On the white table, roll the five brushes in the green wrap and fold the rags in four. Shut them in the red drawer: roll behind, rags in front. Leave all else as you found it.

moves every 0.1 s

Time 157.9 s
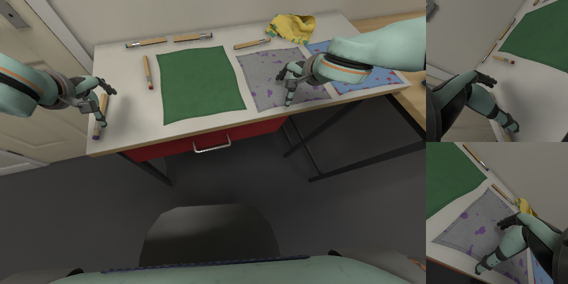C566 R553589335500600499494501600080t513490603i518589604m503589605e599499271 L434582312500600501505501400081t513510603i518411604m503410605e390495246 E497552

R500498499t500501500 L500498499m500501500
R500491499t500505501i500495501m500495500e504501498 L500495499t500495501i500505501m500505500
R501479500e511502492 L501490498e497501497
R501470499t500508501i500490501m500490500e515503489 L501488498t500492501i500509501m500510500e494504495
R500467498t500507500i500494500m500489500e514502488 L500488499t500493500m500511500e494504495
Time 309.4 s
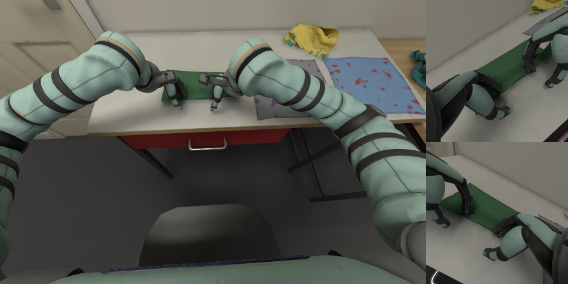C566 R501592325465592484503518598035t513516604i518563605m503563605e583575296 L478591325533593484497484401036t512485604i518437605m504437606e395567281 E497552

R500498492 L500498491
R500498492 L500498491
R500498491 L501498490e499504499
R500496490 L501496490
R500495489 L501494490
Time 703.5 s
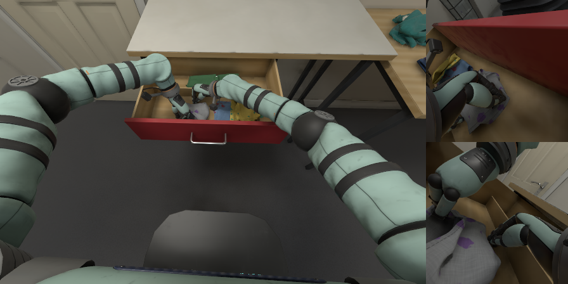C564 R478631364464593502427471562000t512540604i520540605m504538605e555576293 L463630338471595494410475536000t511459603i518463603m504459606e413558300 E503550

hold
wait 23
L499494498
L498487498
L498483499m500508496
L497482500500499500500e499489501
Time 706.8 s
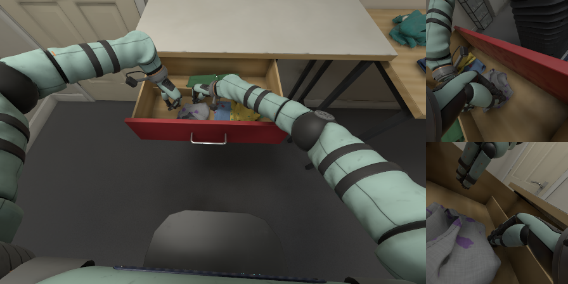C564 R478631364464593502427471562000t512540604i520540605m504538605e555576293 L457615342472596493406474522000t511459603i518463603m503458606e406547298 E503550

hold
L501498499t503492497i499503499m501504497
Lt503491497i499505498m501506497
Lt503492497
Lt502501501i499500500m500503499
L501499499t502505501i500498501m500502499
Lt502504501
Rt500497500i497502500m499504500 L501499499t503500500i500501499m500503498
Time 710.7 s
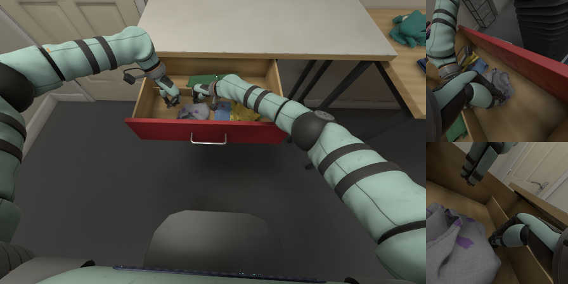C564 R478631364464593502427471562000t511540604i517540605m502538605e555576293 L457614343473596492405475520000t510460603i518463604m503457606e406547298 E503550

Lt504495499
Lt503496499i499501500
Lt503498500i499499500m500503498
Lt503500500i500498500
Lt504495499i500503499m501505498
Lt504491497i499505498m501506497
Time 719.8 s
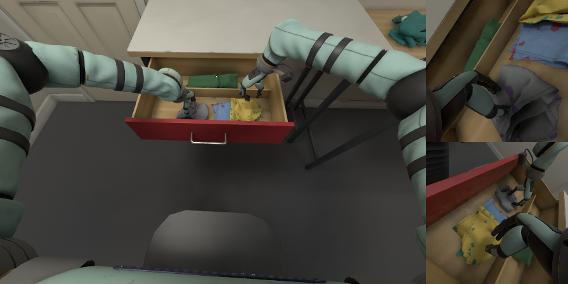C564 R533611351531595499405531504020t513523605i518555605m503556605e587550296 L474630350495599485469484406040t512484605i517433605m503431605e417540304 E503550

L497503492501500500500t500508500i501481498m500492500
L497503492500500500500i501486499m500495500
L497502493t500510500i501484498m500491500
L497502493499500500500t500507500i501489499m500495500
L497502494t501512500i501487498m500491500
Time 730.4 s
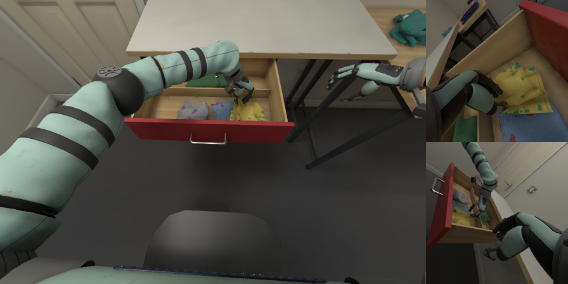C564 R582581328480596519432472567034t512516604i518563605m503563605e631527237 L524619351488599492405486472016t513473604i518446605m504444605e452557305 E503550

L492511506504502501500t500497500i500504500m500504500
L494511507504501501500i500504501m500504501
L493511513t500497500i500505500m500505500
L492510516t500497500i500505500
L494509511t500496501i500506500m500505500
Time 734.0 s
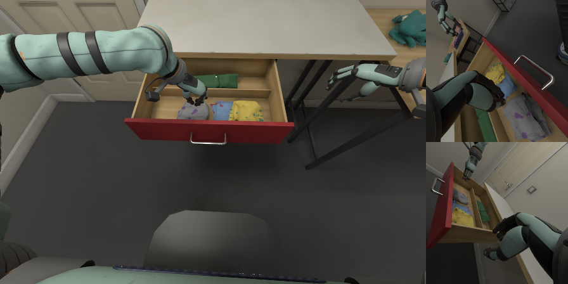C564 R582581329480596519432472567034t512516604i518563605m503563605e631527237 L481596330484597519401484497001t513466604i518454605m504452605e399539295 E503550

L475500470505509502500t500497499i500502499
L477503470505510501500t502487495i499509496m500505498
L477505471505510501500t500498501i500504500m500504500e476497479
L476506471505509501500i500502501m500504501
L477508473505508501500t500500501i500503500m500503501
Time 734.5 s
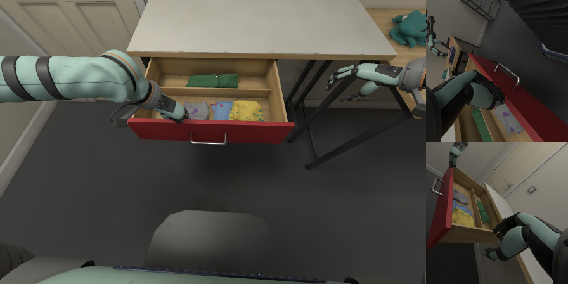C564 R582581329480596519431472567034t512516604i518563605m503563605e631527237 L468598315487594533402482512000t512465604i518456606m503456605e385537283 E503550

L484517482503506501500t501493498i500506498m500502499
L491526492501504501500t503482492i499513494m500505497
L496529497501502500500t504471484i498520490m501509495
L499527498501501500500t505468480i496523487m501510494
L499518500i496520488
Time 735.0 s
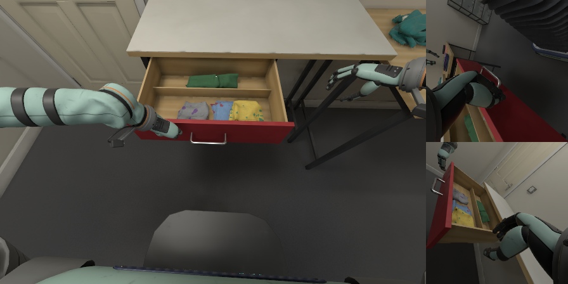C564 R582581329480596519431473567034t512516604i518563605m503563605e631527237 L464611310488592537404481518000t512458602i518462604m504458604e382544279 E503550

L499509504i497519489m500510494
L500505506
L500504505t506474483
L499502503
hold
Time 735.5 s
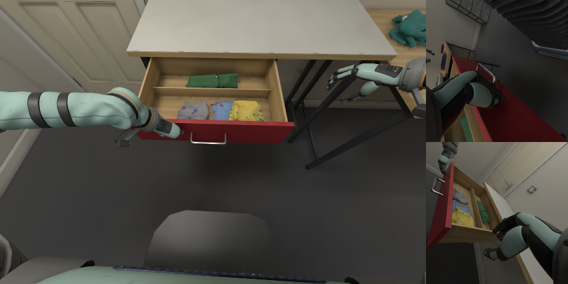C564 R582581329480596519431473567034t512516604i518563605m503563605e631527237 L464615313488592537404480518000t511457602i518462604m503458604e383547280 E503550

hold
hold
hold
L501499499
hold
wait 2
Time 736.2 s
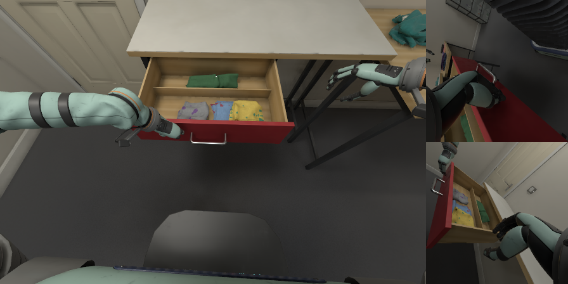C564 R582581329480596519431473567034t512516604i518563605m503563605e631527237 L464615313488592537404480518000t511457602i518462604m503458604e383547281 E503550

L500499504
L500499508501500500500
L500499510502501500500
L500498512
L499499516502500500500
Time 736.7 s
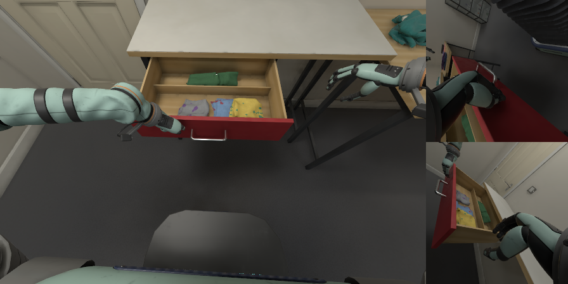C564 R582581329480596519431473567034t512516604i518563605m503563605e631527238 L464616318489592539404480519000t511457602i518462604m503458604e384547282 E503550

L499499520503499500500
L500499524504500500500
L501499527504500500500
L502499529505500499500
L502499530505500499500
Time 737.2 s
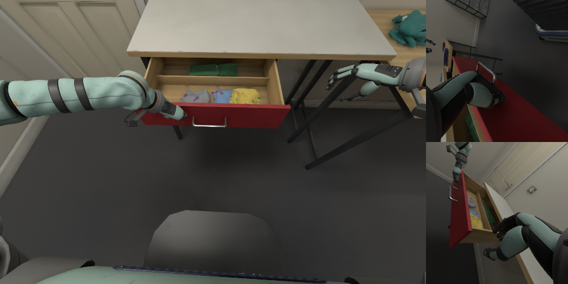C564 R582581329480596519431473567034t512516604i518563605m503563605e631527238 L465616333489589545404479517000t511457602i518462604m503458604e388549285 E503550

L502498530505500500500
L501498530505500500500
L501498531505500500500
L501497531505500500500
L500498531505500500500
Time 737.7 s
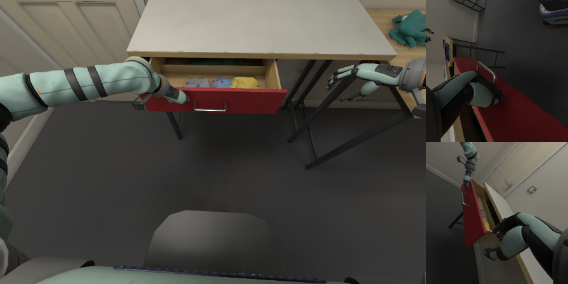C564 R582581329480596519431473567034t512516604i518563605m503563605e631527237 L466616351489585552404478515000t511457602i518462604m503458604e393552290 E503550

L500499531504500499500e514504510
L500499531505500499500
L500499531505499500500
L500499531505499500500
L500499531505500500500
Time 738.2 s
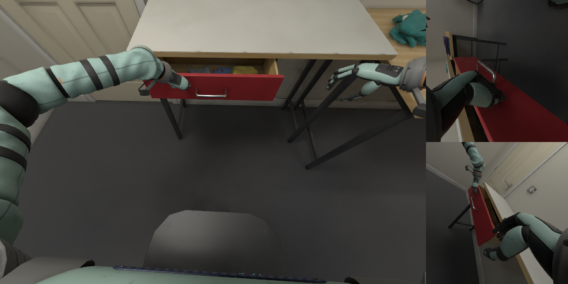C564 R582581329480596519432473567034t512516604i518563605m503563605e631527237 L466616368489580559403477513000t511457602i518462604m503458604e401555295 E503550

L500499530505500500500
L501499529505500500500
L501498526504500500500
L501498523504500499500
L501498520504500499500
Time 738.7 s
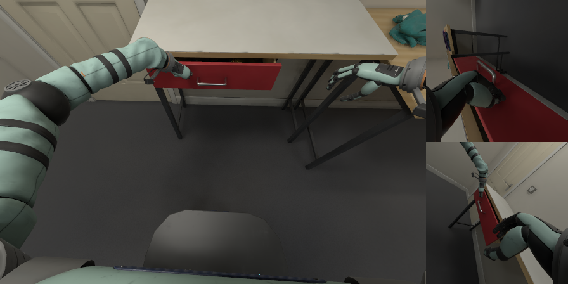C564 R582581329480596519431473567034t512516604i518563605m503563605e631527237 L467616384490576564403477512000t511457602i518462604m503458604e412559300 E503550

L500498516503500500500
L500498513
L501498511502500500500
L501499508
L500499505
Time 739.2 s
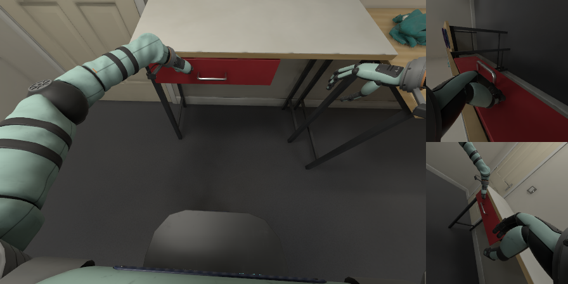C564 R582581329480596519432472567034t512516604i518563605m503563605e631527237 L467616390490574566403477511000t511457602i518462604m503459603e420561302 E503550

L500499502
hold
hold
hold
hold
L499498502
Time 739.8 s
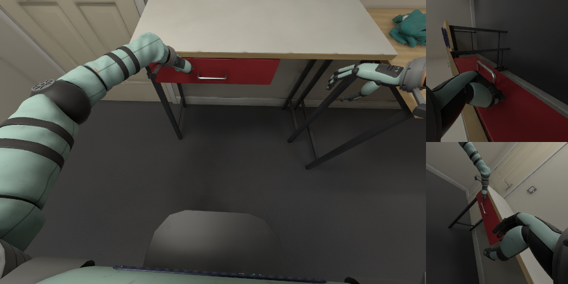C564 R582581329480596519431472567034t512516604i518563605m503563605e631527237 L467616391490574567403477511000t511457602i518462604m503459603e421562302 E503550

L499498505
L499498506
L499498504
L500499503
L500498502
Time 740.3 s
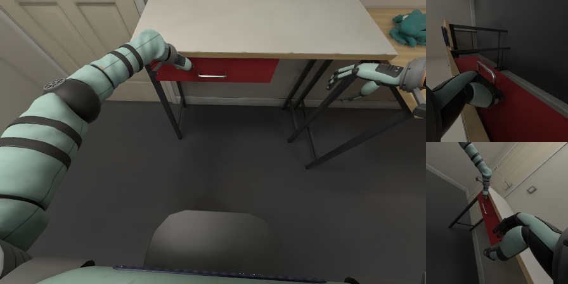C564 R582581329480596519432472567034t512516604i518563605m503563605e631527237 L467616394490574566403477511000t511457602i518462604m503459603e426562303 E503550

L499498501
hold
hold
Rt500497500i500502500m501502500 L497496493
L495494484
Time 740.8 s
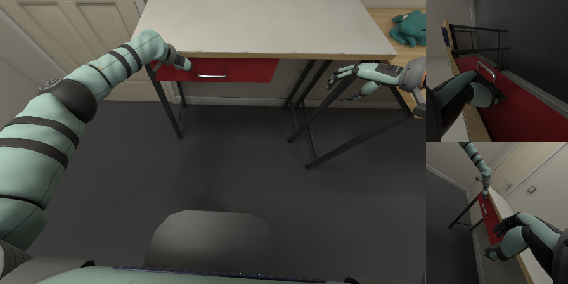C564 R582581329480596519432472567036t512515605i518564605m503564605e631527237 L467615392490574567403477511000t511457602i518462604m503458604e424562303 E503550

Rt500492500i500507500m500508500 L495495477e470492493
Rt500498500i500502500m500502500 L494493474499499500500m501509495
Rt500494500i500506500m500506500 L489487470496497498500t505483490i498510494m501504497
Rt501498500i500502500m500501500 L484481467493494496500t503497499i500501499m500501500
Rt501493500i500507500m500507500 L481479465492493496500t501514502i501489501m499492501
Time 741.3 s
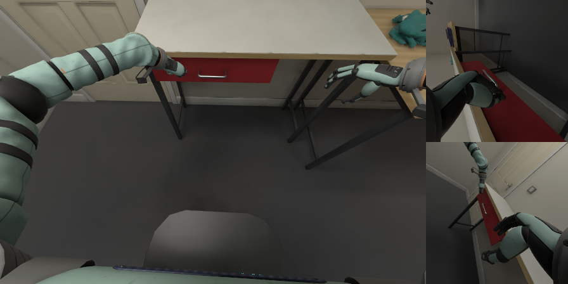C564 R582581329480596519432472567048t513509605i518570605m504570606e631527237 L461609377488578562402480506000t512458602i519461604m504457604e405555297 E503550

Rt500498500i500502500m500502500 L481478465491493496500t501511502i500493501m499496501
Rt500494500i499506500m500507500 L481478465491492495500t501515503i500489501m500492501
Rt500490500i499510500m500510500 L482478466491492495500t502509502i499495501m500497500
Rt500485499i500512500m500515500 L481479469492491494500t501509501i499492500m500493500
Rt500487498i500510499m500513499 L481480472493490493500t500503500i499497500m500498500
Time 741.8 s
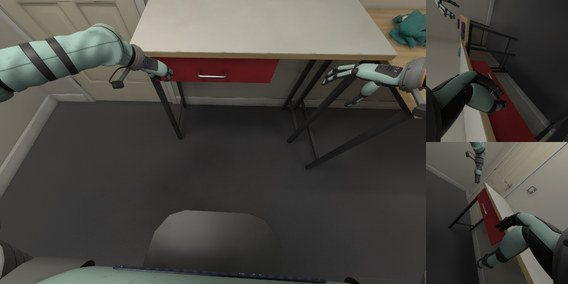C564 R582581329480596519431472567077t513495604i518584606m503584606e631527237 L452598360487587548401490492012t513473604i518449605m503448605e389544287 E503550

Ri500507498 L481480472493490492500t500507500i500492500m500493500
L480480472493489492500t500503500i500497500m500498500
Ri500503499m500501500 L480480473493489492500t500508500i500493500m500493500
Rt500499500 L481480473493489493500t500503500i500498500m500498500
L480480473493489493500t500507500i500493500m500493500
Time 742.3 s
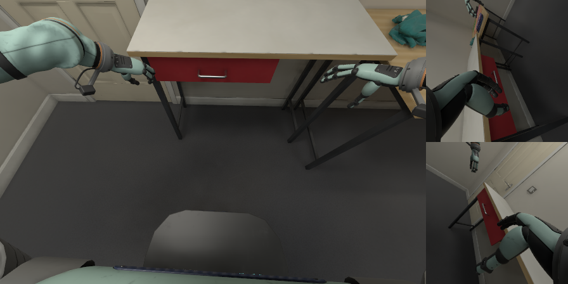C564 R582581329480596519431472567080t513489603i518589604m503590605e631527237 L442588345491593536404502472025t513480604i518442605m503442605e377535273 E503550

L480481474494489492500t500502500i500498500m500498500
L480481474494489492500t500507500i500493500m500493500
L482482476494490493500t500511500i500490500m500489500
L489488485496494495500t500516500i500485500m500484500
L496495494498498498500t500518500i500482500m500482500
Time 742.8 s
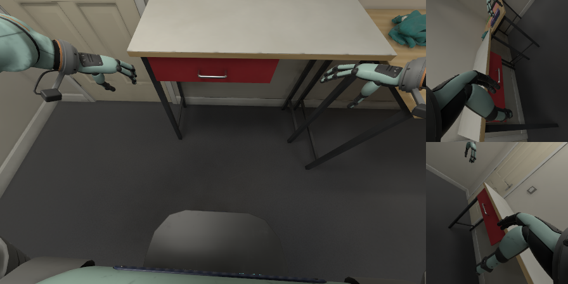C564 R582581329480596519431472567080t512489603i518589604m503590605e631527238 L434580335498596527410510457054t513494605i518427605m503427605e371527258 E503550

Lt500518499i500484500m500482500
Lt500514499i500489500m500486500
Li500493499m500492500
hold
R501498498 L499498498
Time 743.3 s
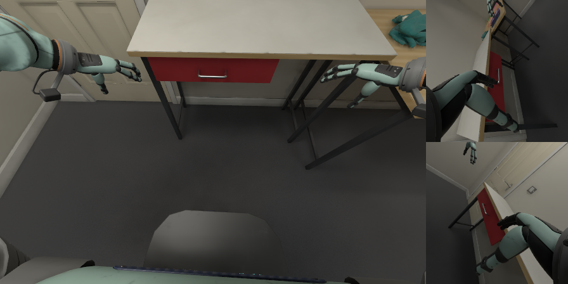C564 R582581329480596519431473567080t512489603i518589604m503590605e631527238 L434580335497596526410509457081t512510603i518412604m503410605e371527257 E503550

hold
hold
hold
hold
hold
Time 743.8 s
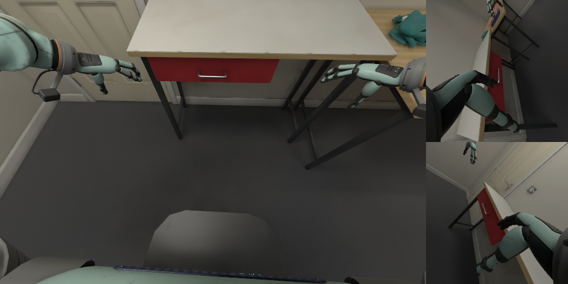C564 R582581329480596519431473567080t512489603i518589604m503590605e631527237 L434580334497596526410509457081t512510603i518411604m503410605e371527257 E503550

hold
hold
hold
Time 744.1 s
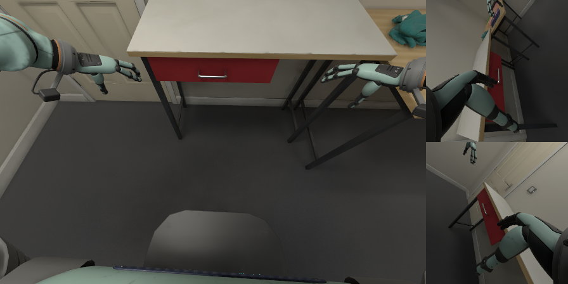C564 R582581329480596519431473567080t512489603i518589604m503590605e631527237 L434580334497596526410509457081t512510603i518411604m503410605e371527257 E503550

hold
hold
hold
hold
hold
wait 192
done
